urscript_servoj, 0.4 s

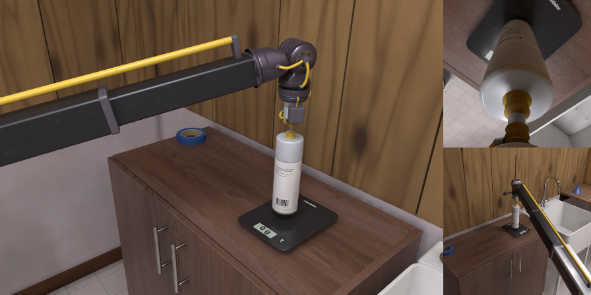R joints 79 101 284 275 0 -101 -79, 240 -1002 1097, 0 0 -100, 0 -100 0, 0. Torso joints 593. Camera -549 -760 1461, 90 -9 -43, -11 -99 -1
servoj([1.3835, 1.7617, 0.284, 0.275, -0.0006, -1.7640, -1.3826])
rq_move(255)
set_torso([0.593])

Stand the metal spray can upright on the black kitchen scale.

servoj([1.3905, 1.7472, 0.287, 0.278, -0.0007, -1.7482, -1.3899])
